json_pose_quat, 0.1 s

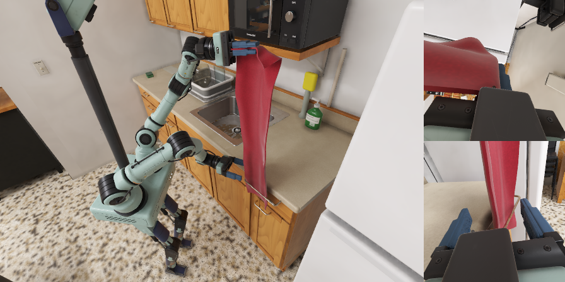R 477 73 934, 95 -31 -3, -31 -95 0, 85. L 513 13 1519, 91 -39 9, -5 11 99, 8. Camera 510 -637 1706, -18 76 -63, 98 15 -10
{"right": {"position": [0.477, 0.073, 0.934], "rotation": [0.110, 0.710, -0.115, 0.686], "gripper": 0.085}, "left": {"position": [0.513, 0.013, 1.519], "rotation": [0.633, 0.548, 0.394, 0.379], "gripper": 0.008}}

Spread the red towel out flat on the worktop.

{"right": {"position": [0.510, 0.061, 0.933], "rotation": [0.110, 0.710, -0.114, 0.686]}, "left": {"rotation": [0.634, 0.547, 0.394, 0.379], "gripper": 0.000}}
